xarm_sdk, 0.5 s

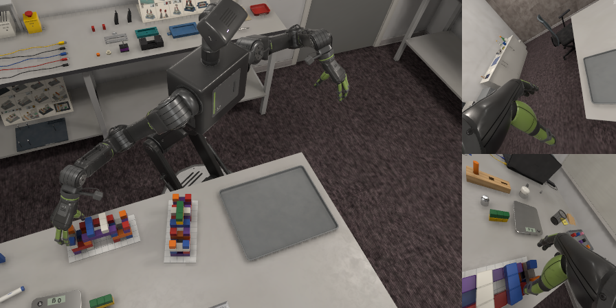R -48 -671 166, 0 0 -100, 27 -96 0, 87, tips 15 -5 124, 24 98 126, 6 98 125, -10 41 66, -21 40 59. L 366 344 367, 0 0 -100, -100 0 0, 96, tips 15 12 123, 21 -106 124, 4 -106 125, -13 -107 122, -28 -104 102. Base. Camera 700 -839 1469, -33 49 -81, 79 61 6
right.set_servo_cartesian([-48.4, -671.3, 165.9, 179.9, 0.2, 16.0])
right.set_gripper_position(775)
right.move_thumb(15.0, -4.6, 124.5)
right.move_index(23.9, 98.0, 125.7)
right.move_middle(6.2, 97.7, 125.3)
right.move_ring(-9.6, 40.5, 66.2)
right.move_little(-21.4, 39.6, 59.1)
left.set_servo_cartesian([366.1, 343.9, 367.1, -180.0, -0.1, -90.0])
left.set_gripper_position(850)
left.move_thumb(15.0, 12.0, 123.1)
left.move_index(21.1, -105.6, 124.2)
left.move_middle(4.0, -106.2, 125.3)
left.move_ring(-12.6, -106.9, 121.5)
left.move_little(-28.2, -104.4, 102.2)
base.move(0.0, 0.0, 0.0)

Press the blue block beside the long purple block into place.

right.set_servo_cartesian([-44.5, -644.9, 165.7, 180.0, -0.1, 43.1])
right.set_gripper_position(770)
right.move_thumb(15.1, -4.5, 124.5)
right.move_index(23.8, 97.2, 125.4)
right.move_middle(6.1, 98.3, 125.0)
right.move_ring(-9.6, 40.6, 66.3)
right.move_little(-21.2, 39.5, 59.1)
left.set_servo_cartesian([366.2, 343.8, 367.2, -180.0, -0.1, -90.0])
base.move(0.0, 0.1, 0.0)
